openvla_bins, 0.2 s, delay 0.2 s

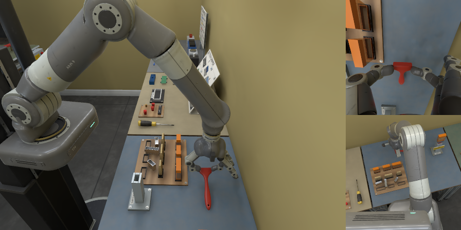R 133 218 804, 0 81 59, 100 -1 1, 39, tips 0 -35 158, 30 107 170, 0 28 160, -30 107 170. Base. Camera 721, 0 -81 -59

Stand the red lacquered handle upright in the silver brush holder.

118 116 119 128 128 128 41 128 131 126 128 126 129 128 123 126 128 126 129 128 128 128
